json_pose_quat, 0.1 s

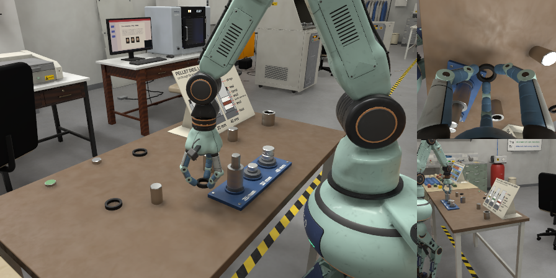R 347 -45 79, 1 0 -100, 72 -70 0, 33, tips 0 -25 146, 21 12 146, -21 12 146. Base. Camera 311 693 511, 3 -92 -39, -100 -3 0
{"arm": {"position": [0.347, -0.045, 0.079], "rotation": [0.000, -0.921, -0.389, -0.004], "gripper": 0.033, "thumb": [0.000, -0.025, 0.146], "index": [0.021, 0.012, 0.146], "middle": [-0.021, 0.012, 0.146]}, "base": [0.000, 0.000, 0.000]}

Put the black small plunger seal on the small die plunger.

{"arm": {"position": [0.322, -0.068, 0.120], "rotation": [0.002, -0.916, -0.401, 0.000], "gripper": 0.018, "thumb": [0.000, -0.016, 0.143], "index": [0.011, 0.006, 0.141], "middle": [-0.010, 0.006, 0.140]}}
